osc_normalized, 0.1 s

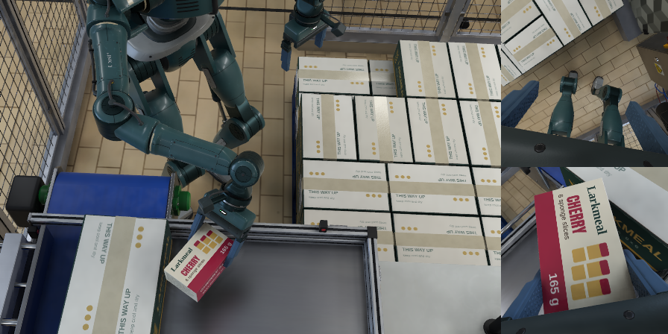R 604 -405 976, 12 -60 -79, -98 -19 0, 87. L 380 99 1044, 0 -1 -100, 0 -100 1, 110. Camera 1032 -725 2164, -37 38 -85, 68 73 2

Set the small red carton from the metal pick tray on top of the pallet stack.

[-0.007, 0.093, -0.002, 0.002, -0.002, 0.108, -0.43, -0.022, 0.098, 0.010, 0.000, 0.000, 0.000, -1.00]
